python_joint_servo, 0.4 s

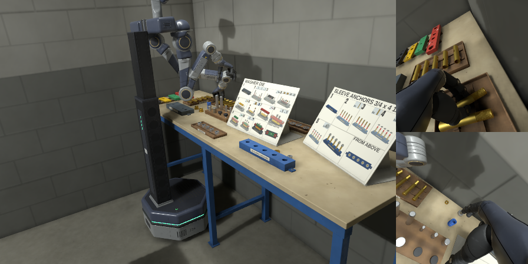R joints 12 3 20 141 19 -111 -20, 326 -277 252, 0 0 -100, 100 0 0, 96, tips 15 -12 123, 23 106 124, 6 106 125, -10 41 66, -21 39 60. L joints -35 40 5 38 -35 -101 138, 497 67 19, 13 3 -99, 22 -98 -1, 10, tips 15 -31 124, 24 -56 126, 6 -55 125, -10 -40 63, -21 -39 57. Torso joints 744. Base. Camera -663 -1770 595, 42 83 -35, 87 -48 -8
right.servo_j([0.214, 0.055, 0.350, 2.468, 0.335, -1.937, -0.353])
right.gripper.move(0.096)
right.move_thumb(0.015, -0.012, 0.123)
right.move_index(0.023, 0.106, 0.124)
right.move_middle(0.006, 0.106, 0.125)
right.move_ring(-0.010, 0.041, 0.066)
right.move_little(-0.021, 0.039, 0.060)
left.servo_j([-0.619, 0.705, 0.093, 0.666, -0.604, -1.754, 2.401])
left.gripper.move(0.010)
left.move_thumb(0.015, -0.031, 0.124)
left.move_index(0.024, -0.056, 0.126)
left.move_middle(0.006, -0.055, 0.125)
left.move_ring(-0.010, -0.040, 0.063)
left.move_little(-0.021, -0.039, 0.057)
torso.move(0.744)
base.move(0.000, 0.000, 0.000)

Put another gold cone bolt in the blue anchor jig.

right.servo_j([0.215, 0.054, 0.350, 2.470, 0.337, -1.937, -0.353])
left.servo_j([-0.620, 0.699, 0.092, 0.693, -0.605, -1.772, 2.390])
left.gripper.move(0.000)
left.move_thumb(0.016, -0.044, 0.120)
left.move_index(0.022, -0.049, 0.123)
left.move_middle(0.005, -0.048, 0.122)
left.move_ring(-0.010, -0.040, 0.059)
left.move_little(-0.021, -0.040, 0.053)
